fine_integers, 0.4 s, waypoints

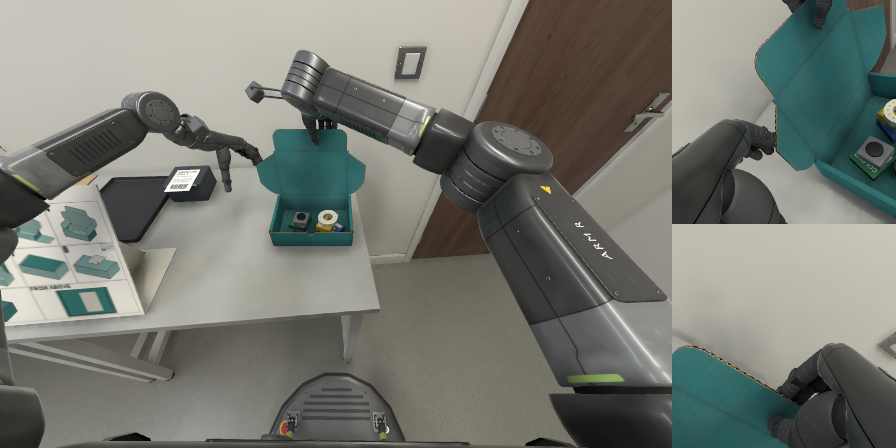R 653 60 1097, 24 -2 -97, 97 -6 24, 0, tips 14 35 124, 21 49 124, 4 50 125, -13 51 123, -28 56 110. L 584 248 1025, -7 -16 -98, -86 52 -2, 96, tips 15 13 123, 20 -105 124, 4 -106 125, -12 -107 122, -28 -104 102. Base. Camera 93 4 1384, 67 0 -75, 1 -100 0
65350,5954,109709,21556,20258,2412,0,1445,3508,12433,2104,4914,12365,391,4996,12505,-1260,5135,12250,-2773,5573,10981,58425,24835,102467,14688,-26096,1616,9600,1466,1257,12286,2022,-10524,12414,406,-10596,12519,-1223,-10660,12160,-2832,-10431,10228,0,0,0

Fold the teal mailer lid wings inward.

65389,5979,109532,21620,20137,2434,0,1697,5246,11826,2082,4697,12270,433,4699,12351,-1177,4658,12038,-2739,5328,10948,58362,24707,102375,14572,-26155,1529,9600,1482,1204,12242,2308,-10416,12516,411,-10616,12516,-1217,-10655,12164,-2852,-10457,10236,1,-2,0
